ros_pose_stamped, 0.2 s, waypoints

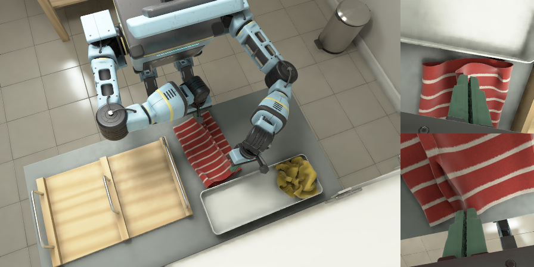R 357 9 52, 3 0 -100, 0 -100 0, 2. L 625 61 81, 14 -35 -93, -1 -94 35, 2. Base. Camera 828 -200 1205, -32 16 -94, 35 93 4
right_pose: {position: {x: 0.3567, y: 0.0090, z: 0.0522}, orientation: {x: -1.000, y: 0.001, z: -0.017, w: 0.000}}
right_gripper: {position: 0.0022}
left_pose: {position: {x: 0.6248, y: 0.0612, z: 0.0806}, orientation: {x: 0.982, y: 0.009, z: 0.069, w: 0.178}}
left_gripper: {position: 0.0017}
base: {forward: 0.0000, left: 0.0000, turn_left: 0.000}

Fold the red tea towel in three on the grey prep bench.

right_pose: {position: {x: 0.3540, y: 0.0201, z: 0.0330}, orientation: {x: -1.000, y: 0.001, z: -0.006, w: 0.000}}
right_gripper: {position: 0.0006}
left_pose: {position: {x: 0.6204, y: 0.0902, z: 0.0521}, orientation: {x: 0.970, y: 0.011, z: 0.059, w: 0.237}}
left_gripper: {position: 0.0000}
